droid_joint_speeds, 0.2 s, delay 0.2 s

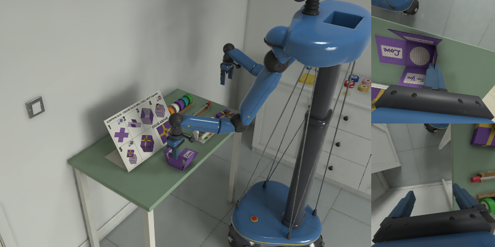R joints 7 24 85 0 -110 -7, 571 -276 142, 0 0 -100, 0 100 0, 94. L joints 39 17 85 -2 -101 -37, 438 511 80, 0 4 -100, -3 100 4, 0. Torso joints 743. Base. Camera -446 1758 1356, 45 -68 -57, -83 -56 1

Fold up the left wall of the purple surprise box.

[0.00, 0.00, 0.00, 0.00, 0.00, 0.00, 0.00, -0.04, 0.06, -0.07, 0.00, 0.00, -0.54, 1.00, 0.000, 0.000, 0.000, 0.00]
